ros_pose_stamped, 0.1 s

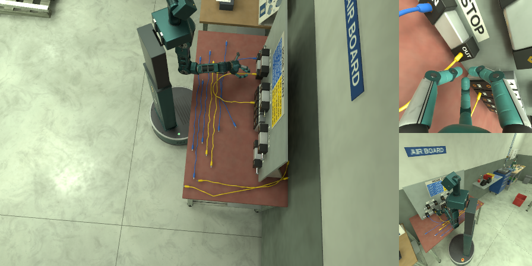R 472 -190 125, 74 -45 -51, -24 -87 43, 15, tips 0 -16 153, 14 8 152, -13 8 152. Base. Camera -346 -1001 2122, 15 26 -95, 90 -43 3
pose: {position: {x: 0.4723, y: -0.1905, z: 0.1247}, orientation: {x: 0.868, y: -0.012, z: 0.428, w: 0.251}}
gripper: {position: 0.0149}
thumb: {thumb_x: 0.0000, thumb_y: -0.0160, thumb_z: 0.1526}
index: {index_x: 0.0137, index_y: 0.0079, index_z: 0.1525}
middle: {middle_x: -0.0133, middle_y: 0.0077, middle_z: 0.1522}
base: {forward: 0.0000, left: 0.0000, turn_left: 0.000}

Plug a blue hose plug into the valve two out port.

pose: {position: {x: 0.4371, y: -0.2197, z: 0.1325}, orientation: {x: 0.871, y: -0.057, z: 0.407, w: 0.268}}
gripper: {position: 0.0152}
thumb: {thumb_x: 0.0000, thumb_y: -0.0152, thumb_z: 0.1520}
index: {index_x: 0.0140, index_y: 0.0078, index_z: 0.1524}
middle: {middle_x: -0.0136, middle_y: 0.0081, middle_z: 0.1523}
